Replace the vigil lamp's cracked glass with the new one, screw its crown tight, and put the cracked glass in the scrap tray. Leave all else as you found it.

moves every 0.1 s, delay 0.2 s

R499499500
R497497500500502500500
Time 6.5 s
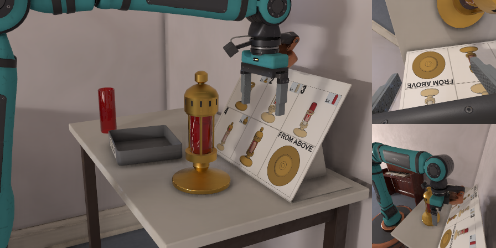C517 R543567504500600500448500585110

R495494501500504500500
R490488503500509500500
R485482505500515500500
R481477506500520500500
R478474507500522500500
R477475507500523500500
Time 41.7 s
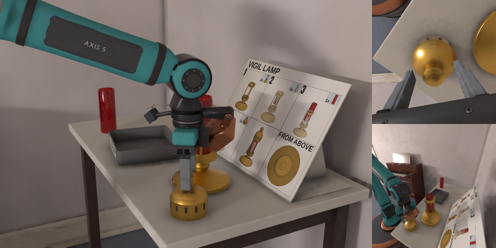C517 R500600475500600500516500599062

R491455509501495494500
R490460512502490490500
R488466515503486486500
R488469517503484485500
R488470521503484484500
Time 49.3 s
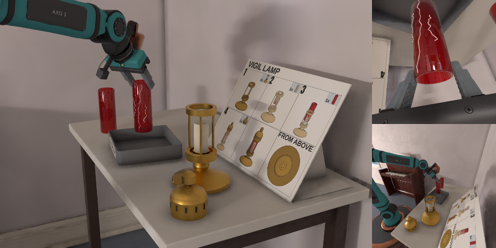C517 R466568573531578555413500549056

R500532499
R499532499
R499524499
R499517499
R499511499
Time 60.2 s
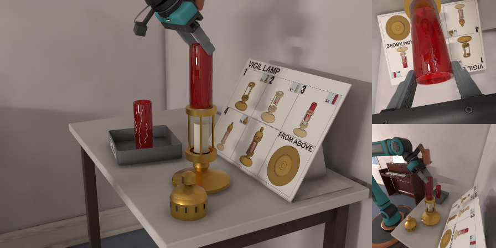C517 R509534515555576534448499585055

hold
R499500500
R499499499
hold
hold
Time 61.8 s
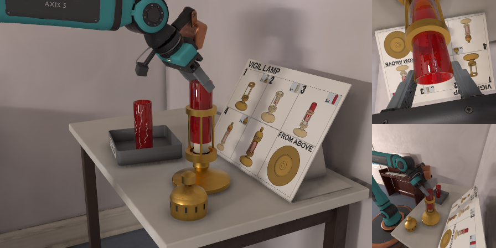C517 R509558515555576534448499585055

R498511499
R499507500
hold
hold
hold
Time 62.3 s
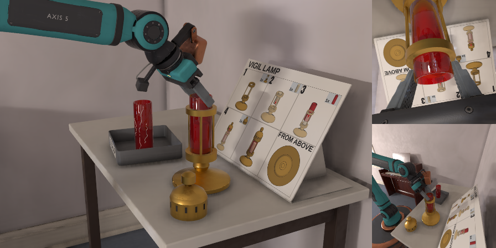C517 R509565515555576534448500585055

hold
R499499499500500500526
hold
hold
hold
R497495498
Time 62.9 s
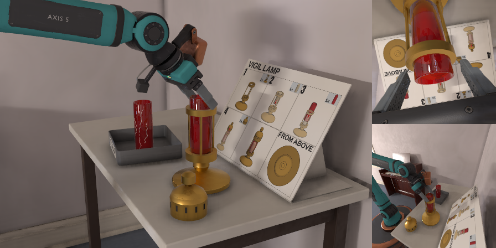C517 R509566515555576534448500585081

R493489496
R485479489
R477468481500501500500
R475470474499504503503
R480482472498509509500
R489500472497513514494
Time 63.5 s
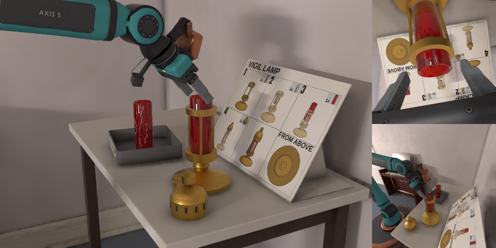C517 R506560512555576534448500585081

R495513472497516517500
R498520470496517518494
R499522469496517518500
R499523468496517518500
R499523469496517518500
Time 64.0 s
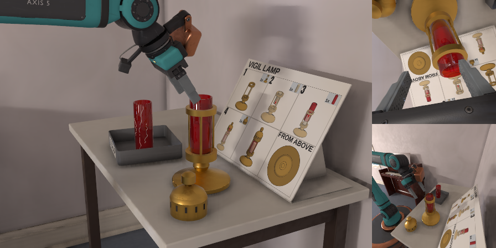C517 R500559501546586523464495593076

R498523469496517518497
R498523469496517518500
R498523469496517518500
R498523469496517518500
R498524471496517518497
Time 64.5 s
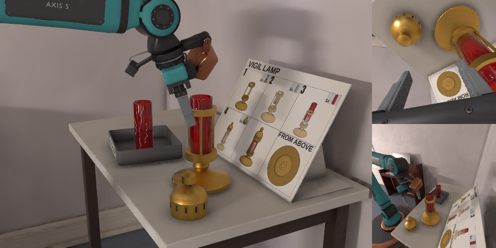C517 R500569488526596509489494599073

R498526474497516517507
R498527480497512513500
R499527487498507508500
R499521493
R499513497
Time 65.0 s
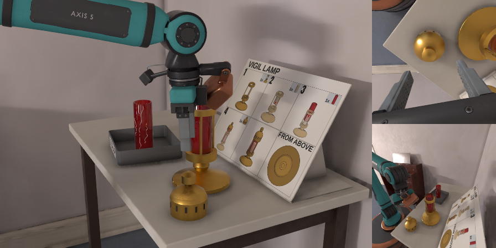C517 R500580477503600501513498599070

hold
hold
hold
hold
R499506500500501500493
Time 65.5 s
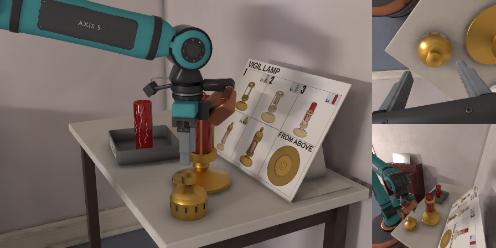C517 R500586475500600500515500599070

R499515500500501500483
R499526500
R499532500500500500495
R499531500
R499526500
R499516499
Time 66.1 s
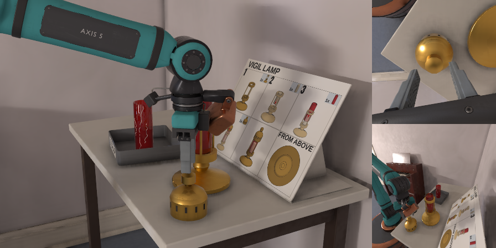C517 R500593475500600500516500599048

hold
hold
R499499500500500500460
R499499500500500500460
R499499500500500500461
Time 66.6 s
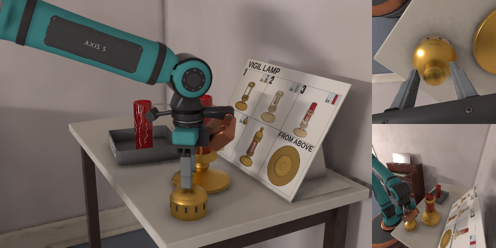C517 R500600475500600500516500599048

hold
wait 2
R499491500500498500500
R499481500500496500500
R500465501500492500500
R500452503500487500500
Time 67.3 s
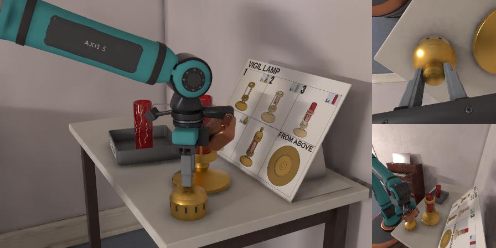C517 R500600475500600500516500599031

R501447505500482500500
R501447507500479500500
R501449508500477500500
R501449508500476500500
R501449509500476500500
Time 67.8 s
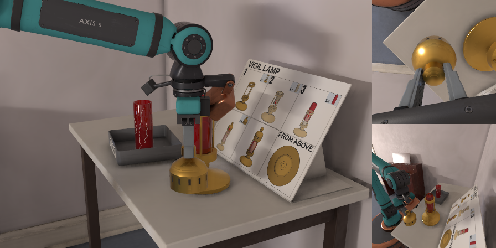C517 R500582476500600500496500600031

R501450509501476500500
R501450509501476500500
R501450509500476500500
R501451510500476500500
R501453511500476500500
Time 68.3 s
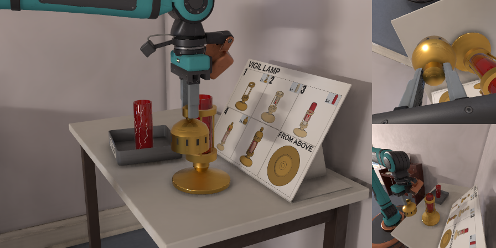C517 R501561480500600500462500593031

R502459516500476500500
R504464522500477500500
R506473532500476500500
R508480541500476501500
R510488550500476501500
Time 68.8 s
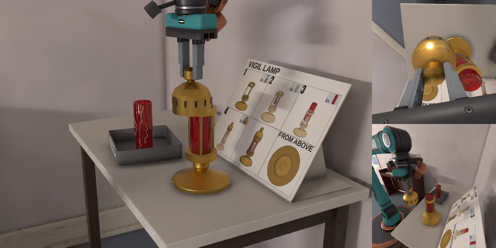C517 R502543486501600500433500574031

R511495555500476500500
R510502552501476500500
R508508545501476500500
R505517530501477500500
R503524516501478500500
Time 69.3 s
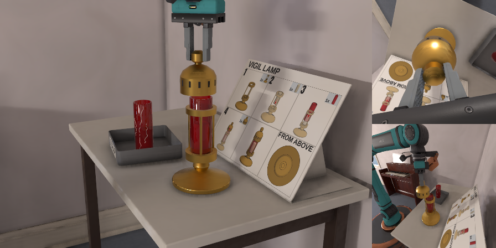C517 R506538506500600499411500546031

R501524505500483500500
R499519501500487500500
R499510500
hold
hold
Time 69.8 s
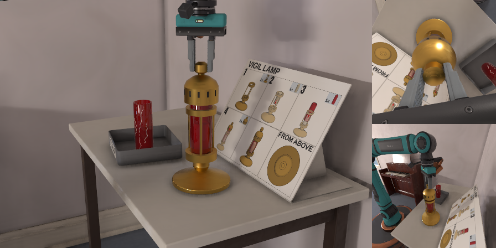C517 R508547514500600500402500519031

hold
R500501500
R500503500
R500504500
R499504500
R499503500
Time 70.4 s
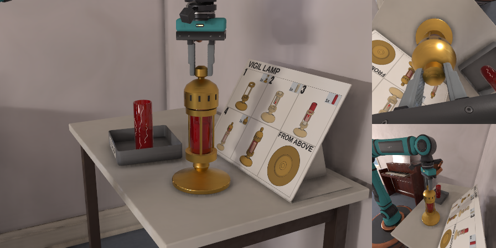C517 R508549514500600500401500516031

R499502500
hold
hold
R500500500500504500500
R500500500500508500500
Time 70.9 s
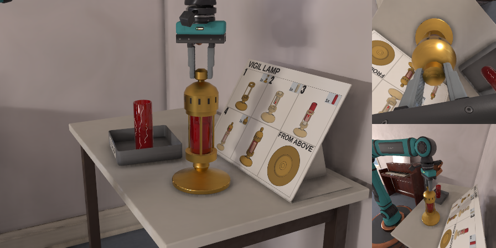C517 R508550514500600500401500516031

R500500500500513500500
R500500500500516500500
R500500500500519500500
R500500500500522500500
R500500500500529500500
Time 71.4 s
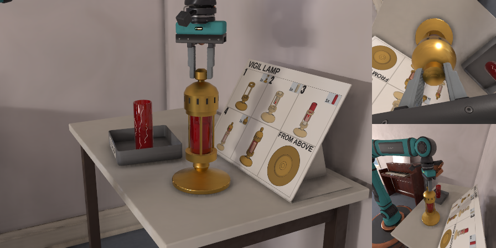C517 R508550514500600500404500528031

R499500500500537500500
R499500500500549500500
R499500500500560500500
R499500500500568500500
R499500500500571500500
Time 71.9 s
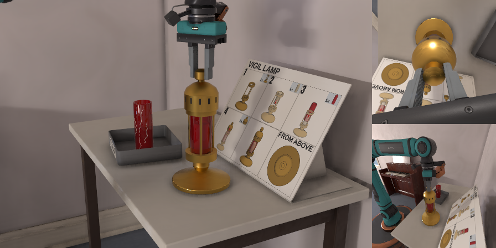C517 R508550514500600500426500567031

R499500500500571500500
R499500500500571500500
R499500500500571500500
R499500500500572500500
R500500500500572500500
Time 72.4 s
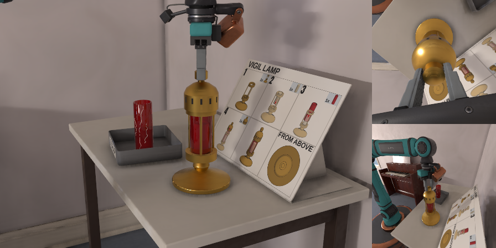C517 R508550514500600500516500599031

R500500500500572500500
R500500500500571500500
R500500500500571500500
R500500501500571500500
R500500501500570500500
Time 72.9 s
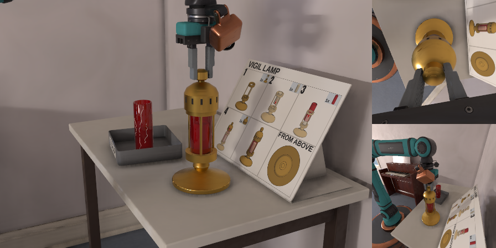C517 R508551514500600500593500537031

R500500501500561500500
R500500500500548500500
R500500500500529500500
R500500500500515500500
hold
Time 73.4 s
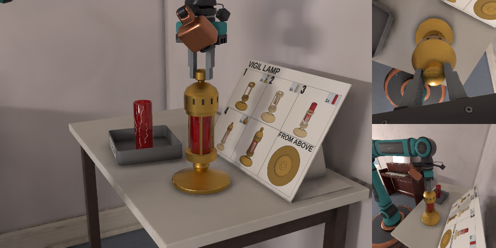C517 R507551514500600500586500448031

hold
hold
hold
R499498500
hold
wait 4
